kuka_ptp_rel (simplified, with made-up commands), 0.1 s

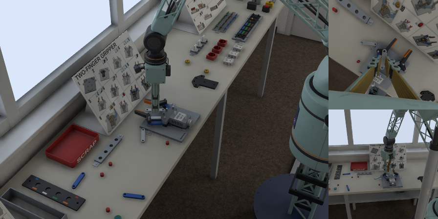R joints -23 45 112 3 23 -7, 690 288 896, 0 2 -100, 47 -88 -2, 15. Torso joints 192. Base. Camera -1 1554 2105, 35 -68 -65, -89 -46 0

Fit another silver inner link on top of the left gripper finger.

PTP_REL {A1 0.09, A2 -0.04, A3 0.14, A4 0.03, A5 -0.11, A6 -0.12}
GRIP(0.0)
